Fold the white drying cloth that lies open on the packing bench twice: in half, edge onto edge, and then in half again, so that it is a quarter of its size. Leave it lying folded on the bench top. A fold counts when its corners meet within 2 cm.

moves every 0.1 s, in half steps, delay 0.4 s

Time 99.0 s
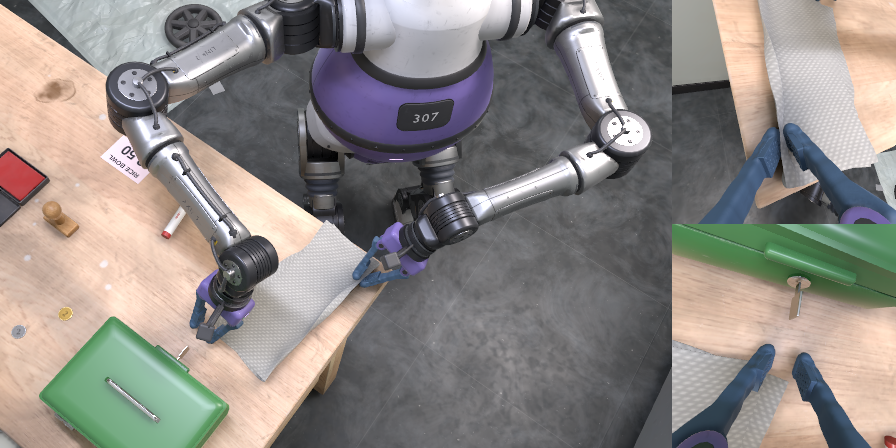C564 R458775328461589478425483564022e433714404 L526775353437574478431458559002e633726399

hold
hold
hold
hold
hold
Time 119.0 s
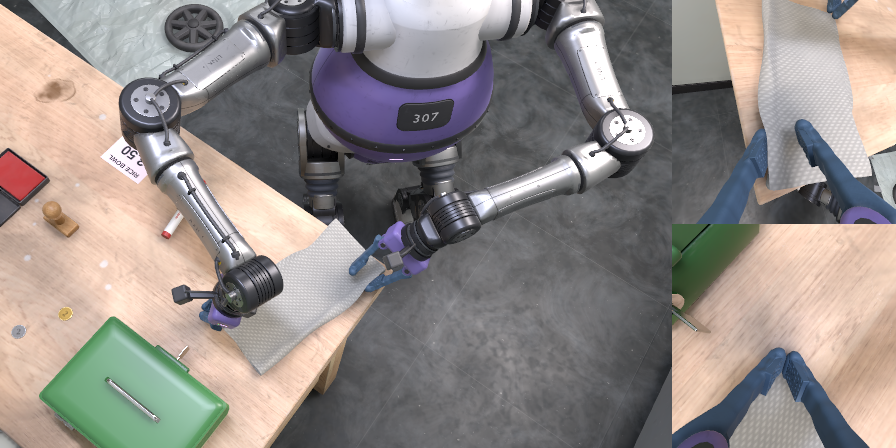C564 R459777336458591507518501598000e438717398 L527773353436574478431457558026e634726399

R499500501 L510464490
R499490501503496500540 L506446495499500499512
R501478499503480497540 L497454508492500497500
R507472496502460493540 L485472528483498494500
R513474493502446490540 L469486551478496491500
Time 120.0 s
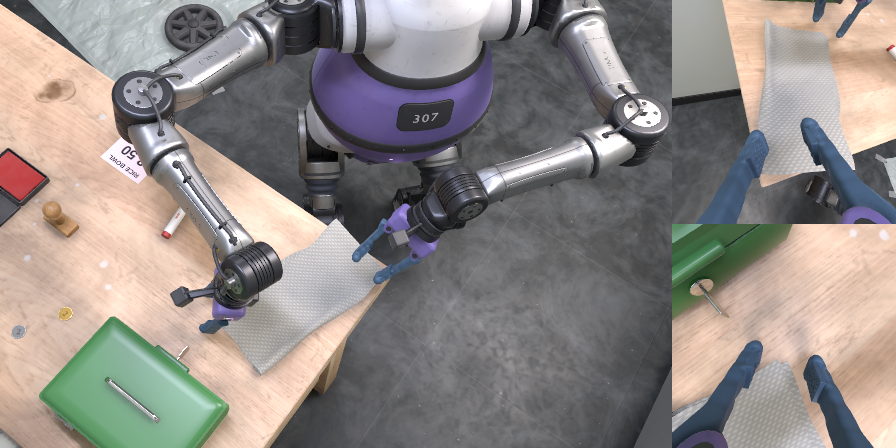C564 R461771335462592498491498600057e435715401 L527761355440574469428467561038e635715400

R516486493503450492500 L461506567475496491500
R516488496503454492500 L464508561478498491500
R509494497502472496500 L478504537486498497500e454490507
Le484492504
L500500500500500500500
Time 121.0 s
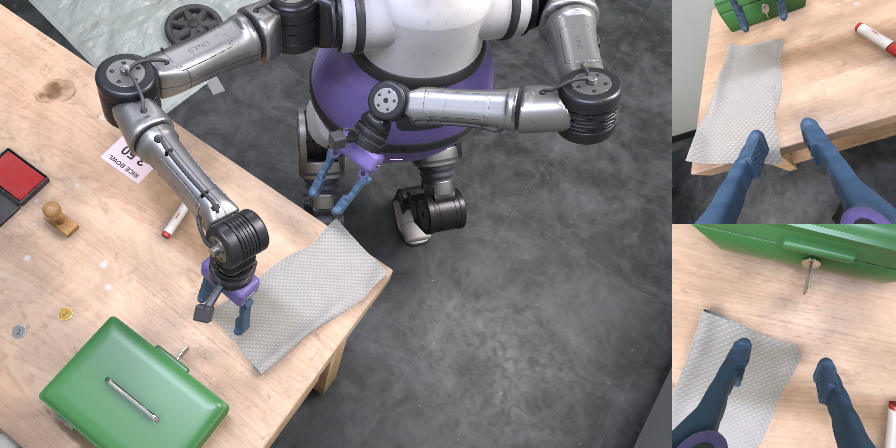C564 R467765332483596480424500564070e429714408 L510762385451564441423499564038e612703402

R584504534509554483500e528488471
R577504532509554483500e525496474
R573508531509552483500e522500477
R571514529508548485500e520498481
R570520528508548485500
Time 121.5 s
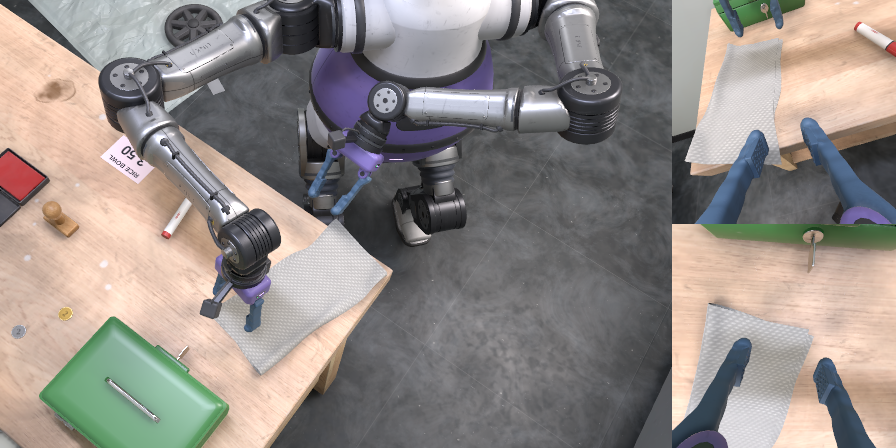C564 R475765336485598486437502577070e431713405 L510762385451564441423499564038e612703402

R561522525508544485500
R536514515505528490500
hold
hold
hold
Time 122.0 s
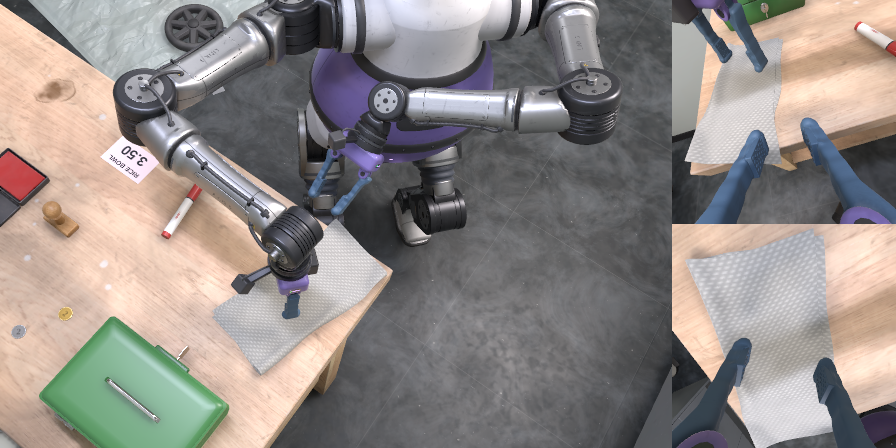C564 R495768344496600498481501598070e438713399 L510762385451564441423499564038e612703402

R500500500
R501502499
R501510499
R500518497
R499524499
R500524500
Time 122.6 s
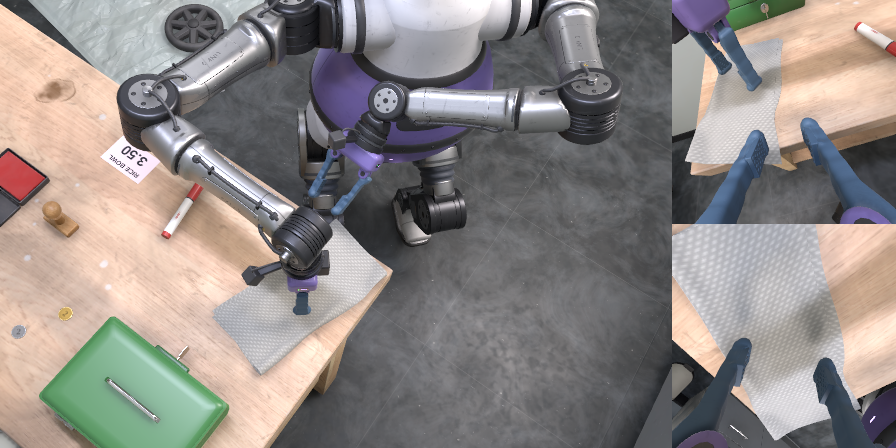C564 R500770346500600500493500600070e439714398 L510762385451564441423499564038e612703402

R500522500
R500518500
R500512500
R500508500
R500510500500502500500
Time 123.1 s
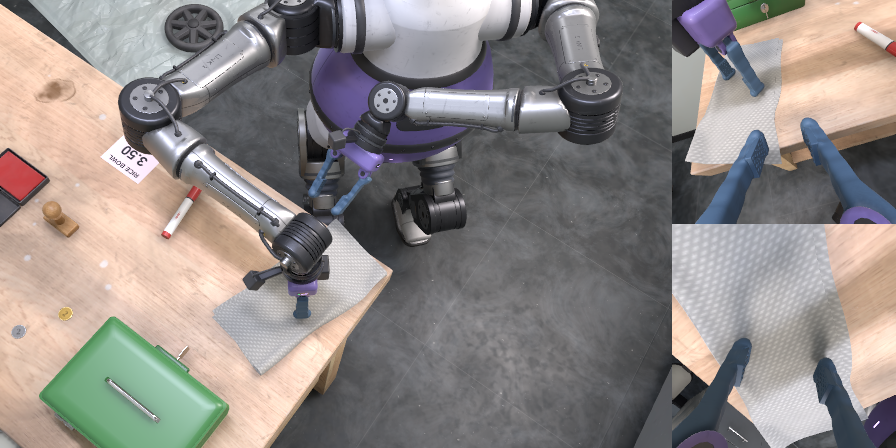C564 R500775346500600500493500600070e439716397 L510762385451564441423499564038e612703402

hold
R500508500
R500508500500498500500
R496506504500492500500
R491506508500484500500
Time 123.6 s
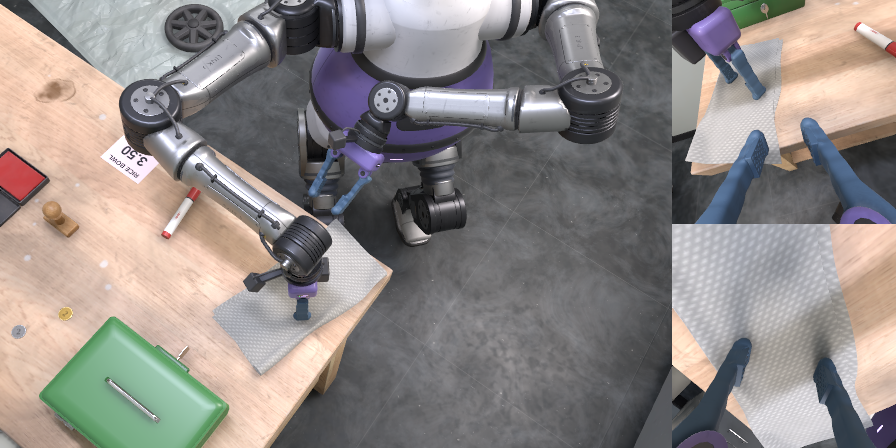C564 R500777346500600500493500600070e439717397 L510762385451564441423499564038e612703402

R487506509500476500500
R487508512500470500500
R485508514500468500500
R484506515500468500500
R485506514500466500500
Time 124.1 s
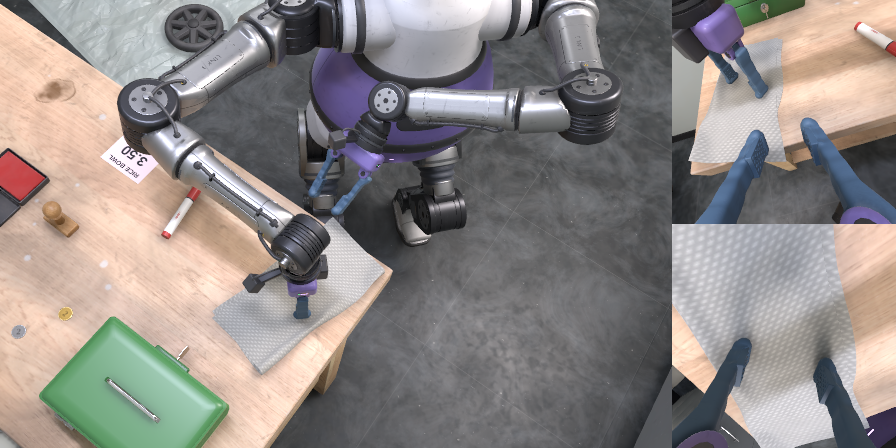C564 R499777347500600500485500599070e438717398 L510762385451564441423499564038e612703402

R488508514500466500500
R488506514500466500500
R488506514500466500500
R490506512500466500500
R491508514500466500500
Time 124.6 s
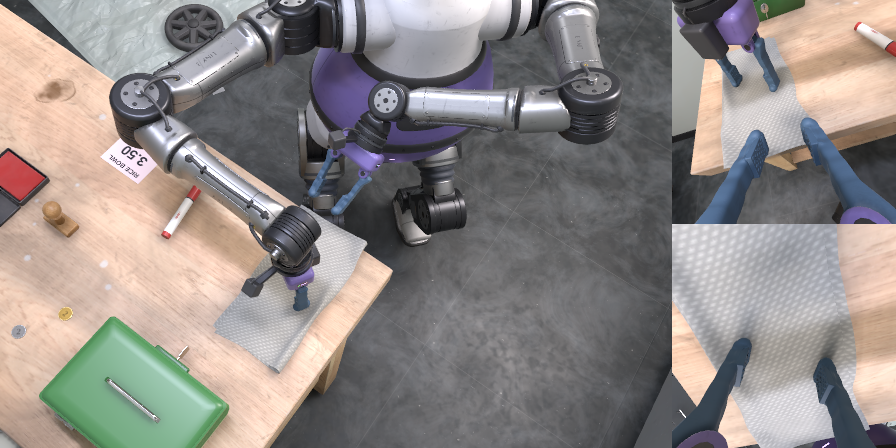C564 R496777350500600500456500590070e434718401 L510762385451564441423499564038e612703402

R491508514500466500500
R491506514500466500500
R493508512500466500500
R494508511500466500500
R494506511501468499500
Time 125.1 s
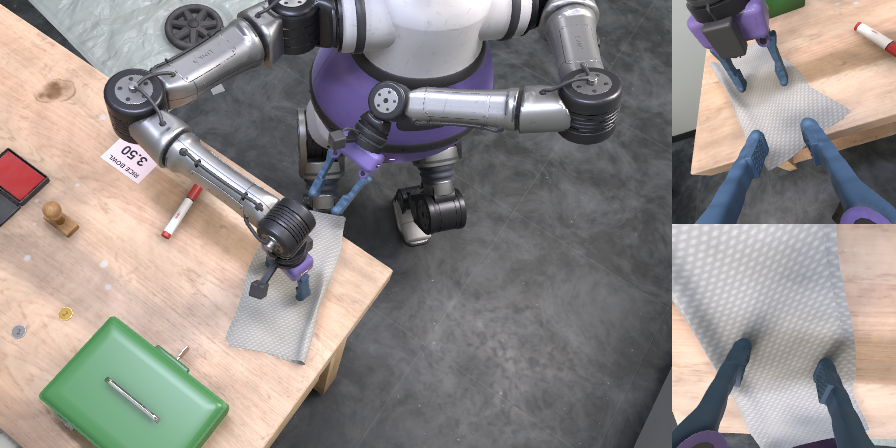C564 R494777354500600500430500572070e432719404 L510762385451564441423499564038e612703402

R495506513501468499500
R497508514500466500500
R498508513500466500500
R498506513501466499500
R500506511501466499500
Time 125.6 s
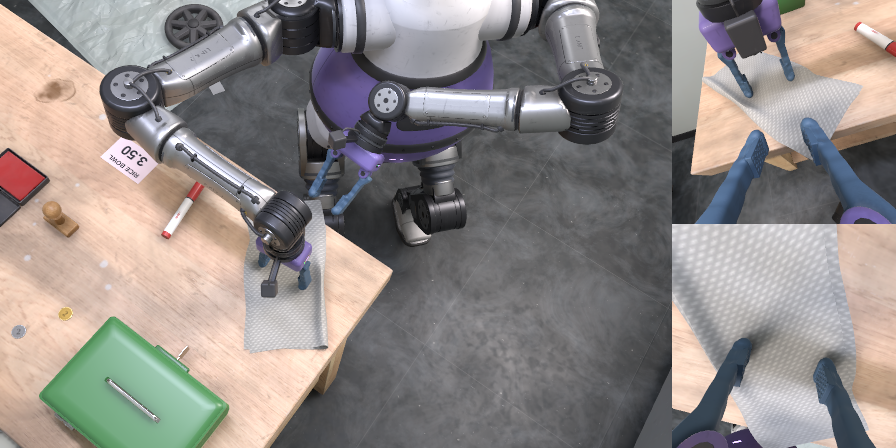C564 R492777357500600500412500547070e429720406 L510762385451564441423499564038e612703402

R500508511500466500500
R501508510500466500500
R502506511503466500500
R504506513503466500500
R505506511500466500500
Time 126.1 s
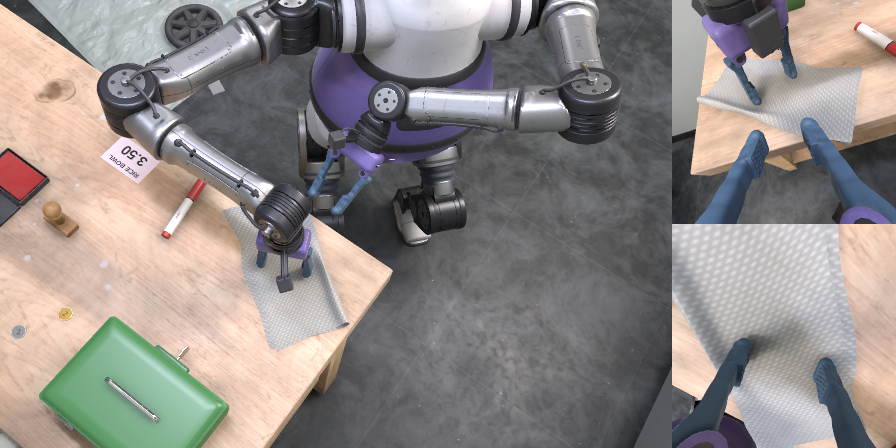C564 R492777360500600500401500517070e428720408 L510762385451564441423499564038e612703402

R505506511500468500500
R505506509501472499500
R504508507503478500500
hold
hold
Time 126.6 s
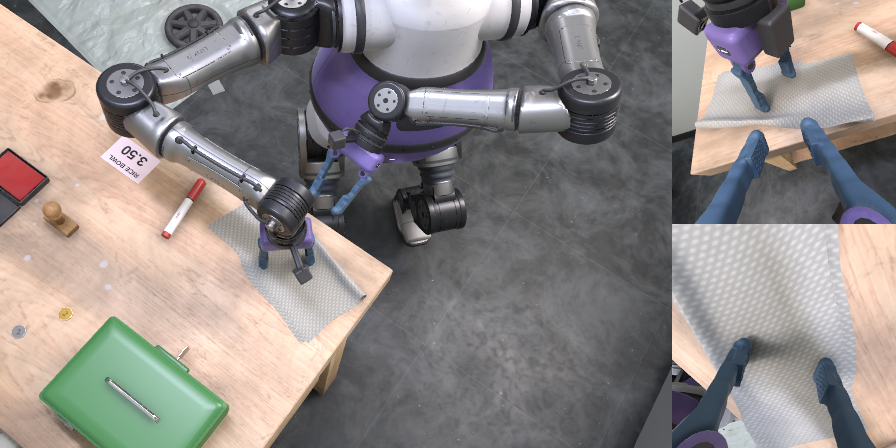C564 R493777362500600500401500486070e428721408 L510762385451564441423499564038e612703402

R501506501500498500500
hold
L500502500500500500503
R500492503 L497502497500500500503
R500478500500506500490 L495502491501500499503
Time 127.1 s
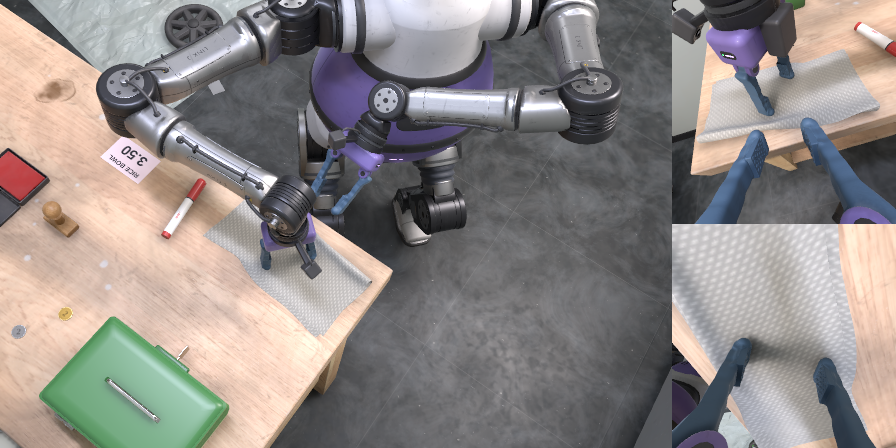C564 R494777363500600500403500474070e428721408 L510762385451564441423499564038e612703402

R495468491496528501470 L489500485501496499500
R489468485491550503500 L484500480499492499500
R485474481489558502500 L478502474499490499500
R482482478489560502500e500486503 L477502470500490500500
R482490478489560502500 L477504470500492500500
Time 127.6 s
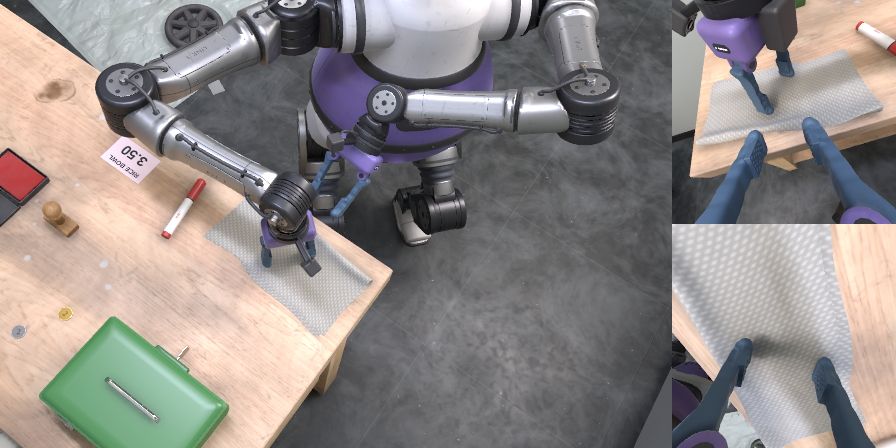C564 R494773363500600499402500478058e428721409 L509762384451565441423499563041e611704402

R484496480489560502500 L477504472500494500500
R484498480489560502500 L475504471500494500500
R486500483489554502500 L477506472500494500500
R490500490493534501500 L488504484
L496502496
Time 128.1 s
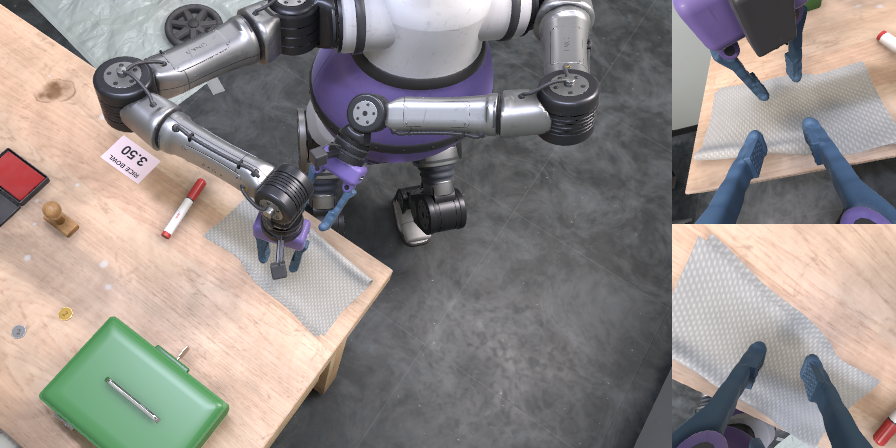C564 R490768358495599490406498534040e427718409 L503763376457565437418500557041e604706402

L500500500
hold
R500504500 L500504500500502500500
R497518503507502496500 L500522497506508495500
R496532507515506489500 L502542496515516489500e504512496
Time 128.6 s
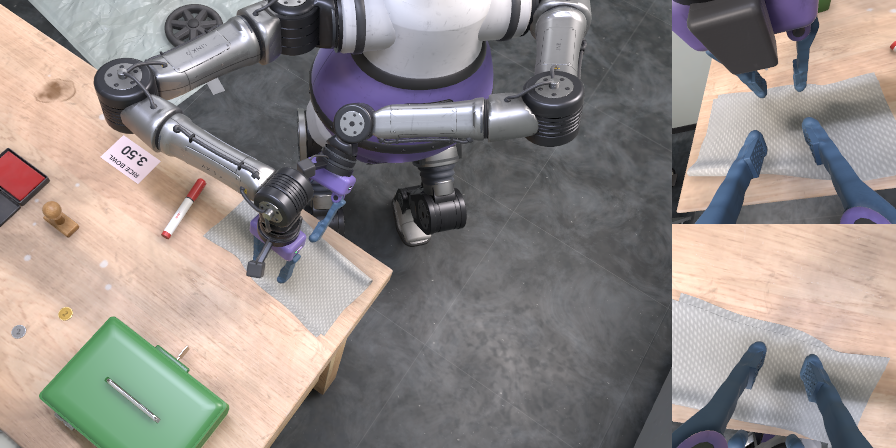C564 R487768355490599487422500562040e428718409 L499764372459565436416500554041e599708403

R494534505517508486500 L499546496516520488500
R496530504515506486500 L499538499516518488500
R498524504509504492500 L501528501510510493500
R500516503 L501518501503504497500
R500508500
R500508500 L500506500
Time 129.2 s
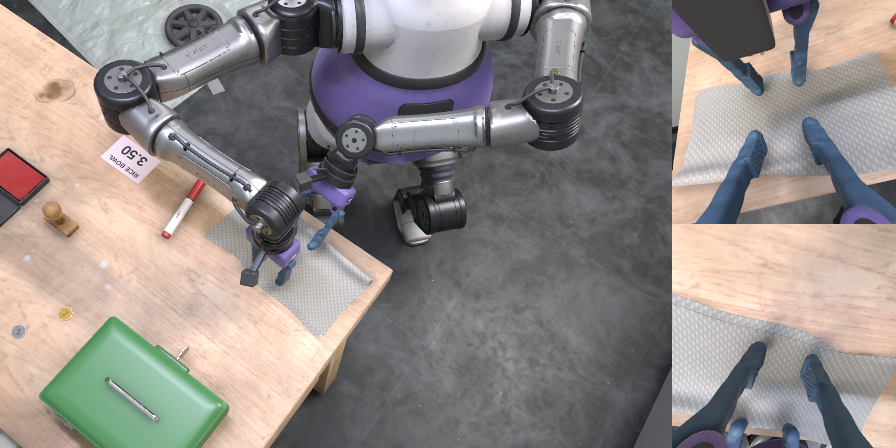C564 R486774356496600496424499565040e427720409 L499771371457572446422501562041e600710402

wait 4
L500508500
hold
R500508500501498499493 L500510500501500499492
R501510501
R501510501500500500490 L501510501501500499490
R501510501501500501493 L501512501500500500490
R501510501503500500490 L503510500500500500490
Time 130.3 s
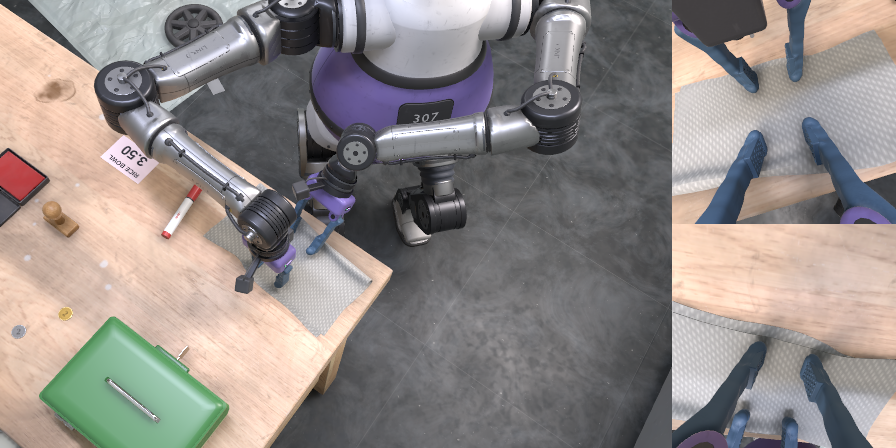C564 R486776356499600499425500566040e426722410 L499775371457576451425500566041e600713402

R501510501 L504510502
R500510503500500500492 L503510503501498499490
R501512504 L503510503501498499490
R501510501500500500496 L500508503501500499496
R501510501 L501510504
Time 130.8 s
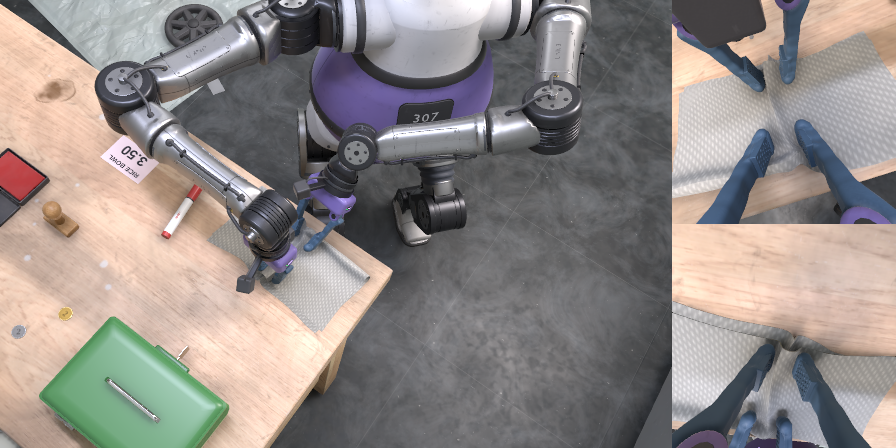C564 R486777357499600500425500566020e427722410 L499775371456576451425500567021e600713402

R501510501503500500495
L503510503
R500510503 L503510503
R500510503500500500500 L501510504501500499495
hold
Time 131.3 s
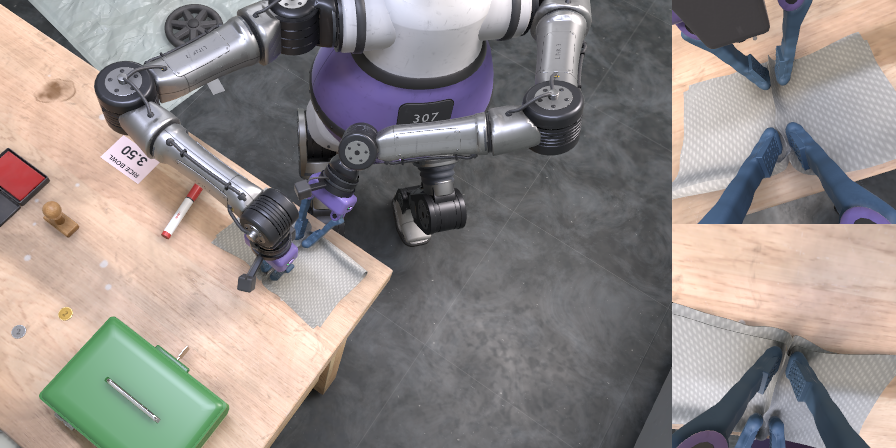C564 R487777357500600499425500566007e426722410 L500775372457576451425500566007e601713402

hold
hold
hold
R497510500501500501510 L499510501501500499510
R496510498501500501516 L497510500501500499518
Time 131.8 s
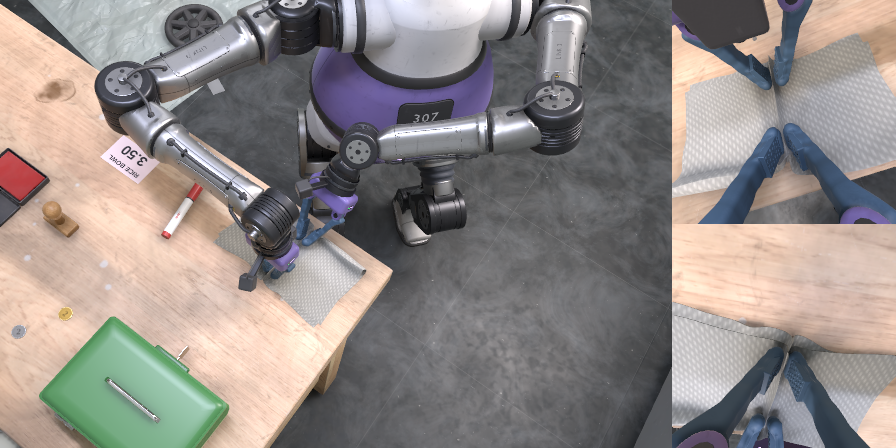C564 R487777357500600499425500566004e427722410 L500776372457576451425500566002e601713402

R494510497
R494510497501500499522 L497510497501500499511
R494512497 L496510496
R494512497501500501511 L494510497501500499511
R493512496 L494510497
L494510497
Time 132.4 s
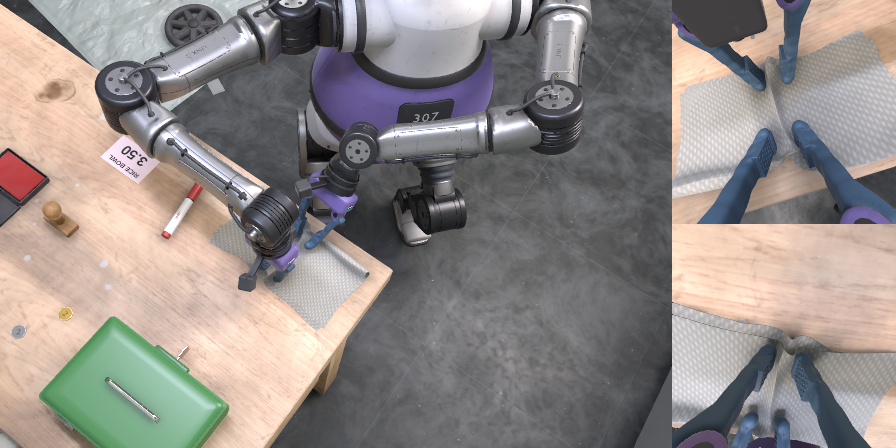C564 R487777357500600499425500566023e427722410 L500775372457576451425500566024e601713402

R494512497
hold
hold
hold
R496498498 L497508497497500497500
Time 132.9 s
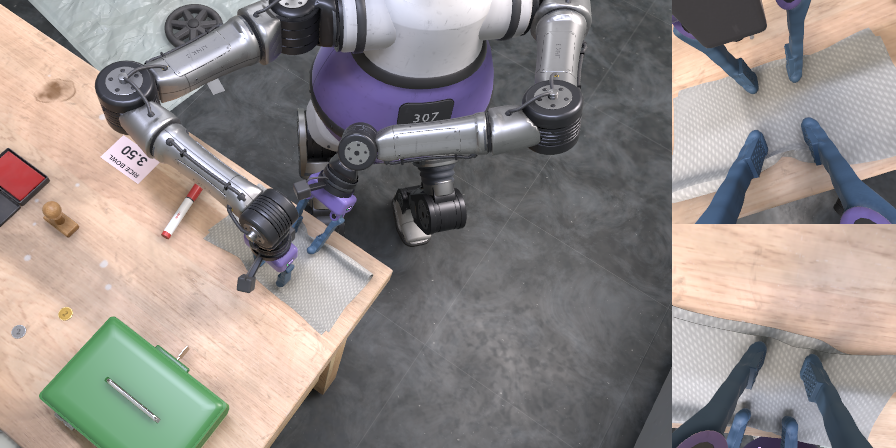C564 R487776357500600500425500566040e427722410 L499775371457576451425500566039e600713402

R492486500500500500540 L497508497496498493500
R469474507493498507540 L499508499496498493500
R446470518485498514540 L499506499495500494500
R436482522481498515535 L499506499493500493500
R433494522482498516500 L499506499493500493500
R439500519484498515500 L499508499495500494500
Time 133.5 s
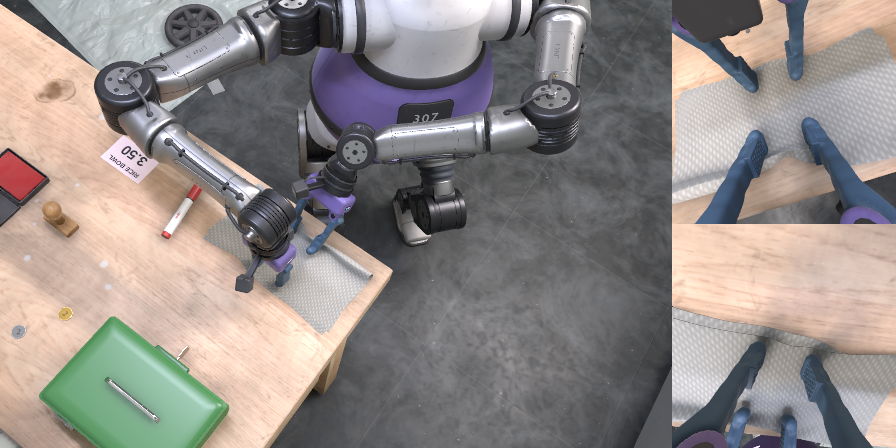C564 R486775356500600500425500566041e426722410 L499775371459576450425503566040e599712402

R449504515487498512500 L499508499497498494500
R469506510493498507500
L499508499497500497500
L501508499
hold
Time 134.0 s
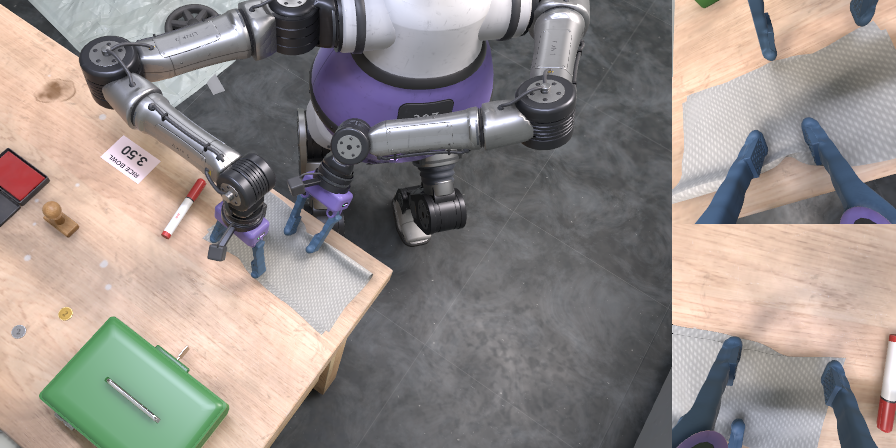C564 R469771362486598484424500565088e418722425 L499775371461576447426509566040e597711403

hold
hold
R500502497
hold
hold
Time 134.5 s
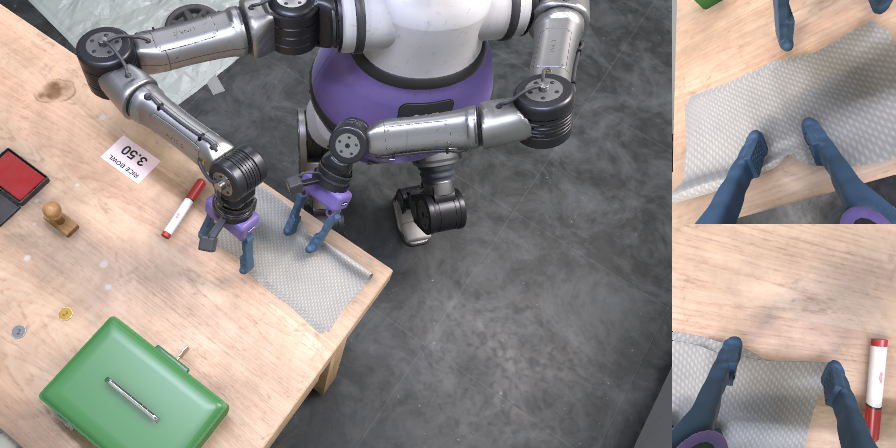C564 R465771363484597480423500564088e416723429 L499774371462575446426510566040e596710403

hold
R494518497499494501500
R490532495499490501500
R492530497500492500500
R496518498
R499508499
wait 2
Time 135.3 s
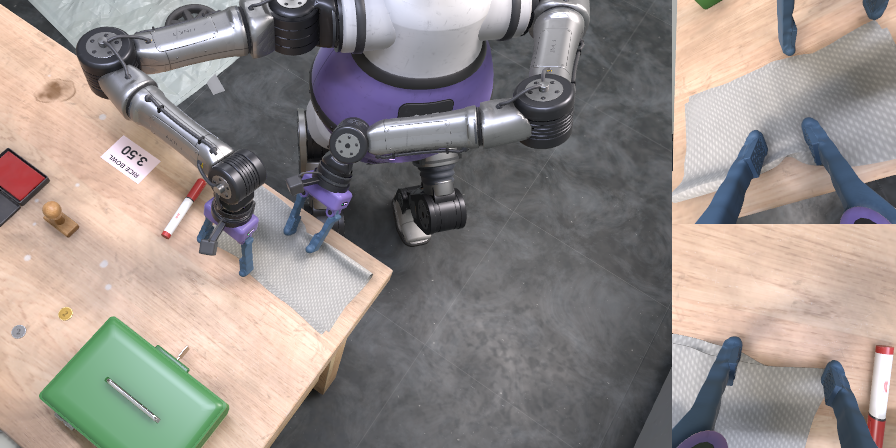C564 R464775363484596479421500561088e415724429 L499774371462575446426510566040e597710403

R500508500
R500510500
hold
R499512499
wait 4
R499512499501500501500
hold
R500512500503502500504
R500512503504504502500
R500512503503506503500
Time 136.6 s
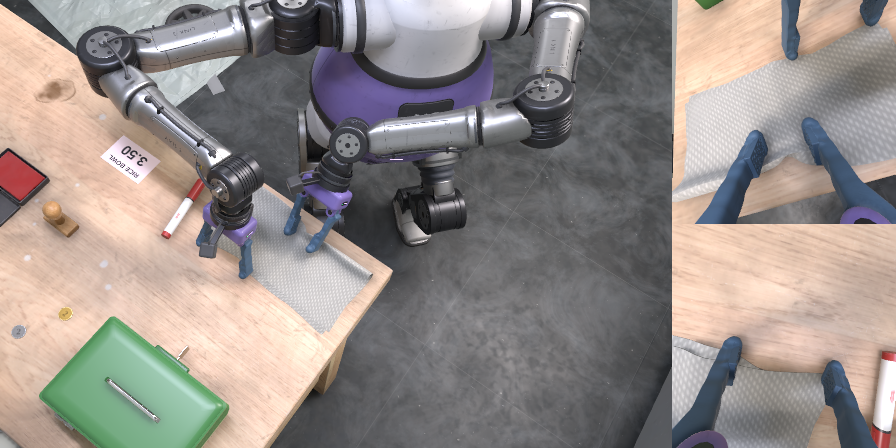C564 R464777363484596479420500560088e415724430 L499774371462575446425510566040e596710403

R498512504501508501500
R498512504501508501504
R498512504504508502500
R498512504503508500500
R498512504501508501500
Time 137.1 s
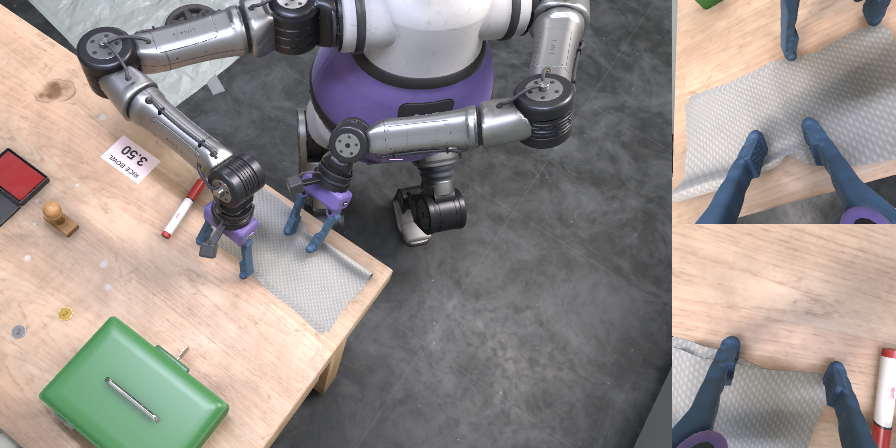C564 R464777363483596479421500562092e415724429 L499774371462575446425510566040e596710403

R498510504
hold
hold
R499494501
R503484500503502500490
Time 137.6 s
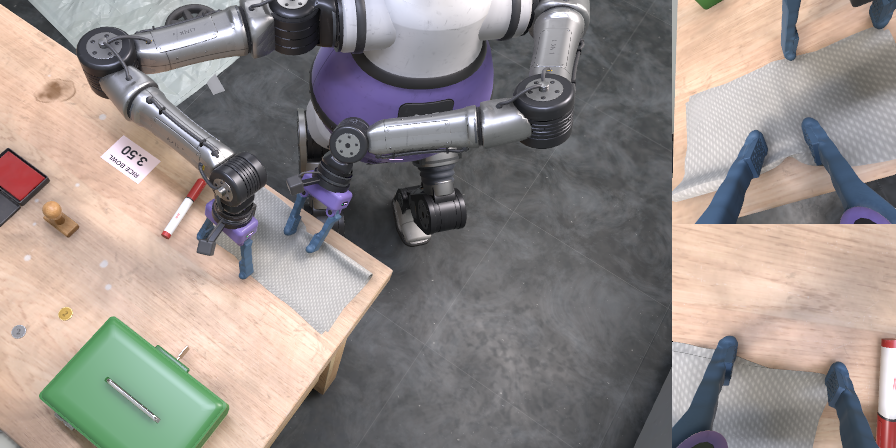C564 R464777364482596480426500567096e416724429 L499774371462575446425510566040e596710403

R526472490504500499490
R552466479504498496460
R567472472506498495460
R570482473506498495463
R565490472506498495500
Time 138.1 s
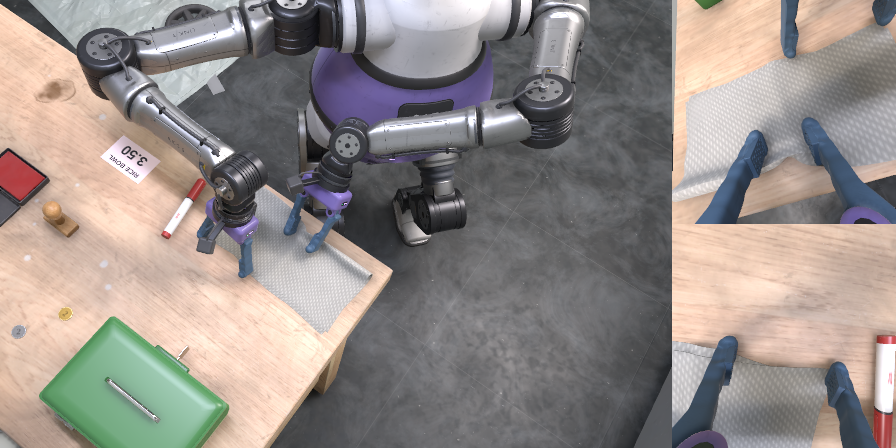C564 R464775364482596481427499568096e416724429 L499774371462575446426510566040e597710403

R556496478506498495500
R533500486
hold
hold
R500502500499500499500
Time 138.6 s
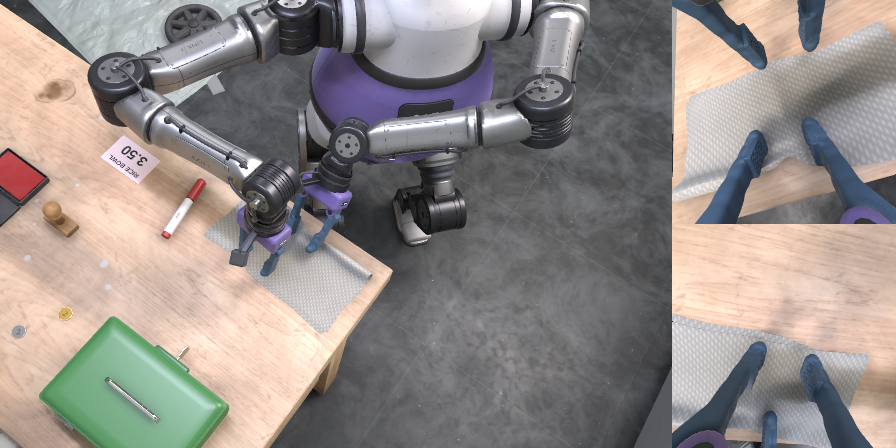C564 R481768358486598486425499566040e425721413 L499774371462575446426510566040e596710403

hold
R503500494500500500540
R518500472499496501540e518492478
R537502449496490504540e537486457
R542502442494488503540e544490453
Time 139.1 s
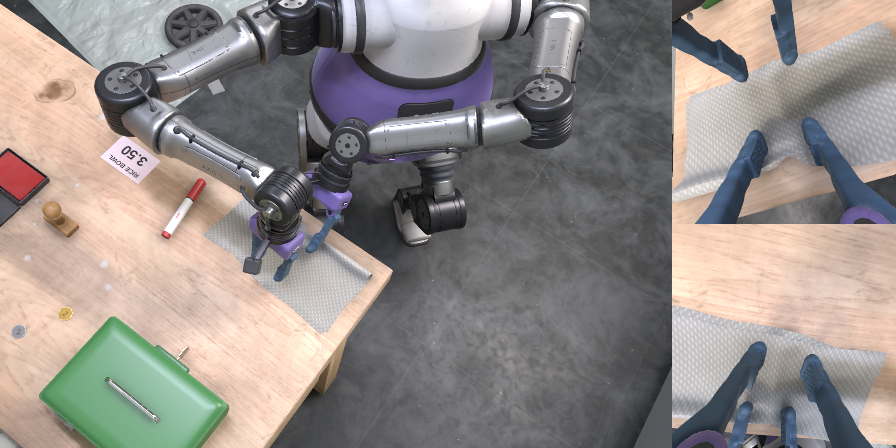C564 R486768356488598487425500566040e427721409 L499774371462575446426510566040e597710403

R537504446494488503522e541498459
R533508450494490503500
R531510454494492503500
R528514460494492503500
R524516467496492501500
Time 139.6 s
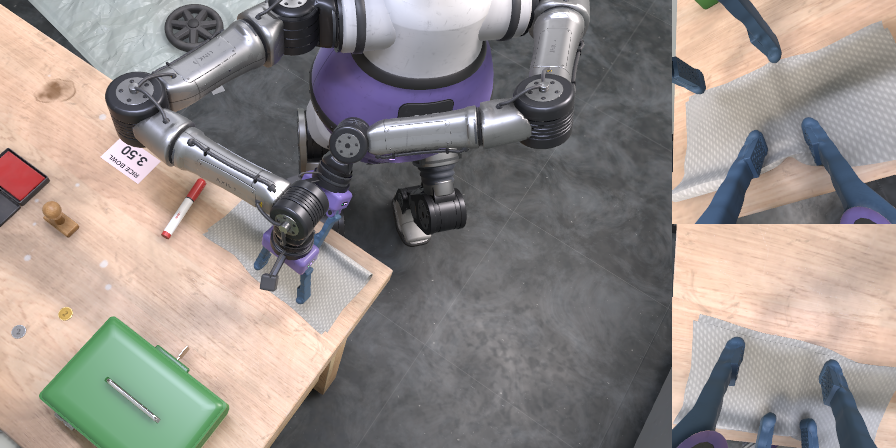C564 R492768347487598484421500562086e434719402 L499774371462575446426510566040e596710403

R513510479
R504504493
hold
hold
hold
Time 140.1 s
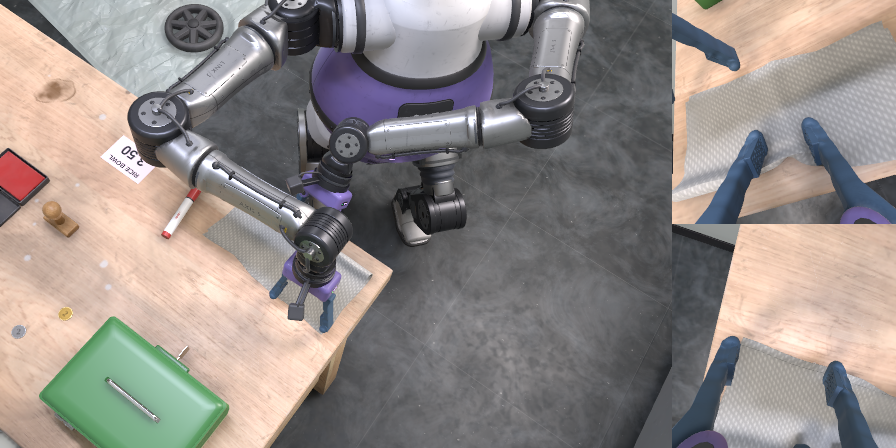C564 R501771335486597479416500555091e443720394 L499774371462575446426510566040e597710403

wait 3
R497516500501500501497
R496530498501502501500
R497528497
R500516497
R500508500
